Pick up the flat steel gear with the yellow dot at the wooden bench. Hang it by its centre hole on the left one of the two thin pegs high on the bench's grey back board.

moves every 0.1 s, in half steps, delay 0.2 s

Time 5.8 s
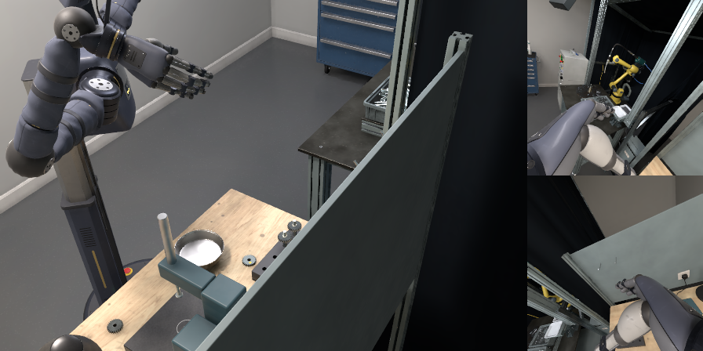C539 R458622494562551560563514423096t515488623i521606624m504606625r487607622l472604602e370663477 L449621646554556437422505438096t515512623i521394624m504394625r487393622l472396602e395634731

hold
Rm500498500
Ri498500500m500481499r500489501l500498501
Ri496500500m500456485r500458494l502476507
Ri495500500m502446462r502437467l506446496
Rm502461457r503451448l507440468
Ri498500500m502484470l505463455
Rl501490466
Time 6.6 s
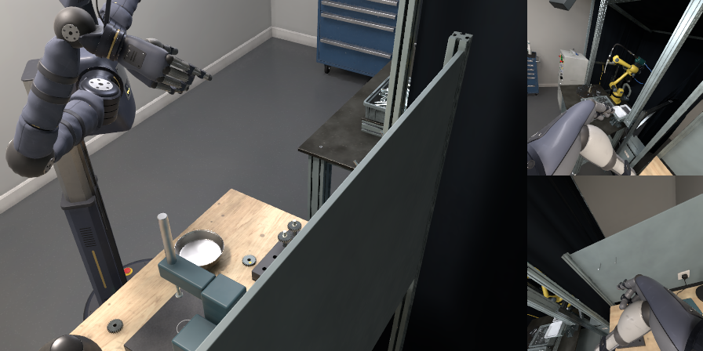C539 R458622494562551560563514423076t515488623i517605624m505552598r489549601l476561605e370663477 L449621646554556437422505438096t515512623i521394624m504394625r487393622l472396602e395634731

Rm500499494
R500500500t500501500i500499500m500500496r500501495l500501494
R504510502498502502500t500509501i500491501m500500497
R508528506496508508500t500514501i500488501
R512546510494512512500t500514499i500485495r500500499
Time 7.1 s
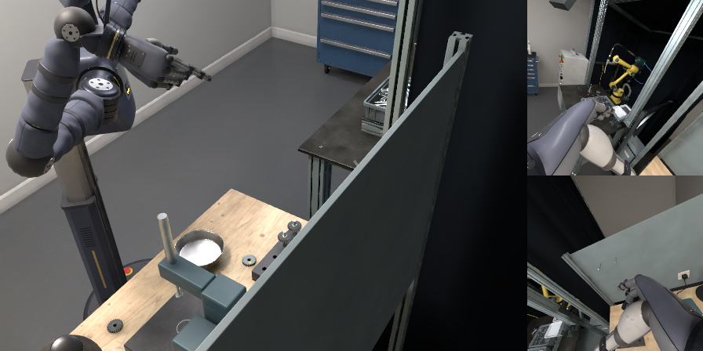C539 R458622494562551560563514423070t515489623i515604624m506544575r490540568l478539561e370663477 L449621646554556437422505438096t515512623i521394624m504394625r487393622l472396602e395634731

R517558513493516516500t500512493i500486489
R523572517491518520500t500511487i500493492
R527586521489518524500t500503494i500496492
R527594523487520526500t500503493i500497494
R527598523487520526500t500503497i500497498
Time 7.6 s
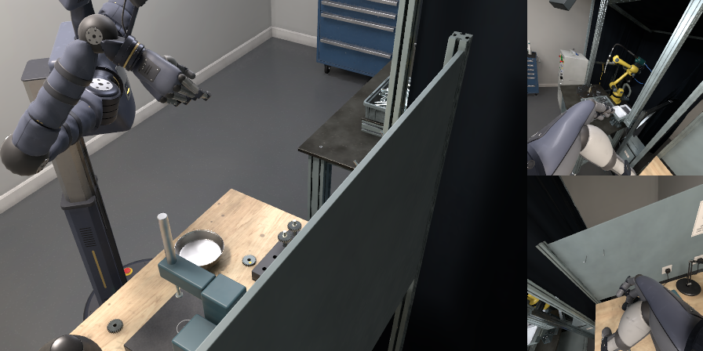C539 R462635496561562550551517416039t516510617i516583616m506544574r490540566l479539560e367662478 L449621646554556437422505438096t515512623i521394624m504394625r487393622l472396602e395634731

R527600523489518524500t500508496i500495500m500500498r500500498l500501498
R525600523491516524500t500501497i500500499m500499500r499500500l501500500
R523600523491514522500t500499498m500500501r500500501
R523602521489512520500m500500501r500500501l500500501
R521602521491512518500
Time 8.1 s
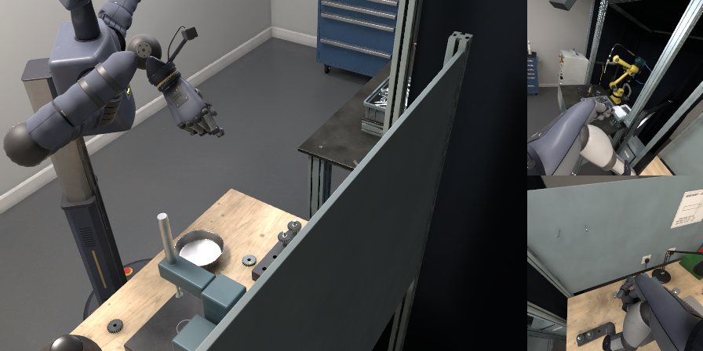C539 R469666502550581531530517406031t516515610i516578611m506543574r490540565l479539559e370657479 L449621646554556437422505438096t515512623i521394624m504394625r487393622l472396602e395634731

R519602521493512518500
R517602521491510514500
R515604521490508512500
R513604522492508510500
R511604520494508508500
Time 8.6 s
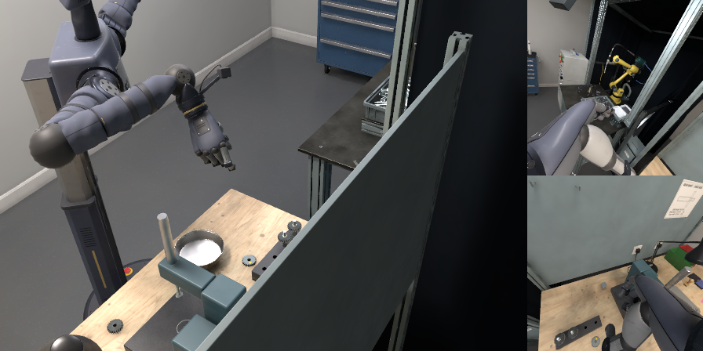C539 R474694507539590518517512402033t516514609i516580610m506544574r490540566l478539560e384657478 L449621646554556437422505438096t515512623i521394624m504394625r487393622l472396602e395634731

R509604520494506506500
R509604518494506504500
R507604518494506502500
R505604518494504500500
R505606518496504498500
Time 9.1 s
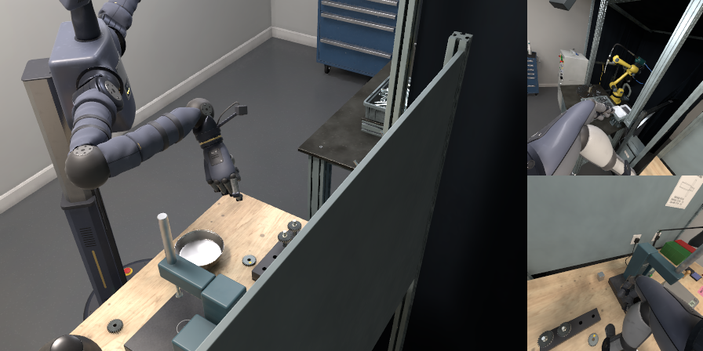C539 R477723512534594511510508401033t516514609i516580610m506544574r490540566l478539560e399672477 L449621646554556437422505438096t515512623i521394624m504394625r487393622l472396602e395634731

R503606516496504496500
R501606514496504494500
R501604514498502494500
R501604514498502492500
R501602514498502492500
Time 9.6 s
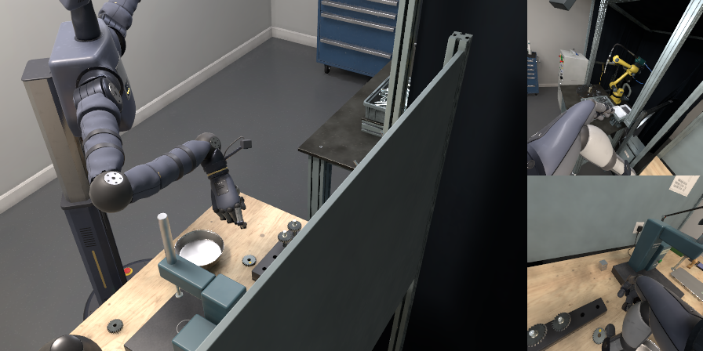C539 R478752516536593506507504400033t516514609i516580610m506544574r490540566l478539560e406691479 L449621646554556437422505438096t515512623i521394624m504394625r487393622l472396602e395634731

R498594512498500494500
R500584510498500494500
R500574508e503544520
R500564506498500498500e505536518
R502552506498500498500
